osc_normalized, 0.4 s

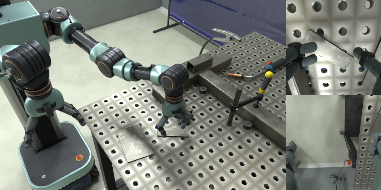R 622 19 234, 0 0 -100, 0 100 0, 126, tips 0 -75 146, 12 74 147, -12 74 147. L 699 396 48, 12 0 -99, -10 -100 -1, 59, tips 0 43 143, 12 -33 133, -12 -34 133. Camera 1102 -11 763, -60 40 -69, 56 83 -1

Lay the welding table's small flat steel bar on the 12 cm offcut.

[0.000, 0.000, 0.000, 0.000, 0.000, 0.000, -1.00, 0.000, 0.000, 0.000, 0.000, 0.000, 0.000, 0.000, 0.000, 0.000, -0.016, 0.004, -0.005, -0.012, 0.035, 0.384, 0.21, 0.000, -0.038, -0.040, 0.000, 0.012, -0.018, 0.000, 0.000, 0.000]
